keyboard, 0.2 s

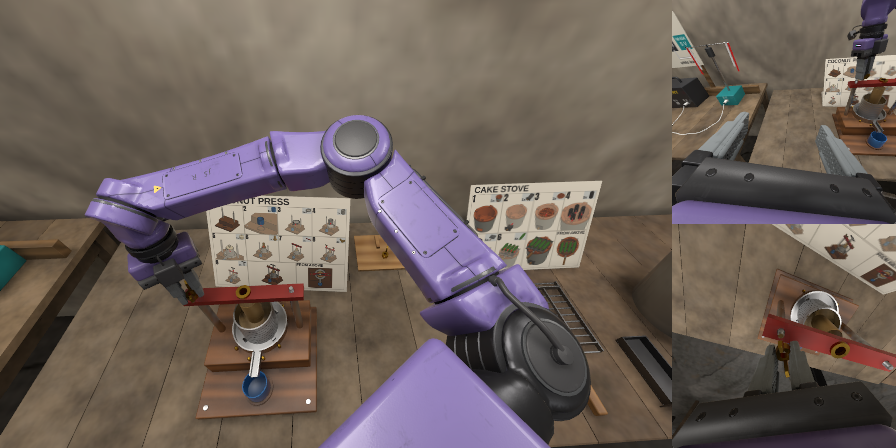R -285 477 258, 7 99 -10, 84 0 54, 19. L -519 379 -111, -19 32 93, 95 29 9, 94. Base. Head -38 47. Camera 776, 0 74 68, 100 0 0

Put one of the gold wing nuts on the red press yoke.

R> a4 f2 w5 x19
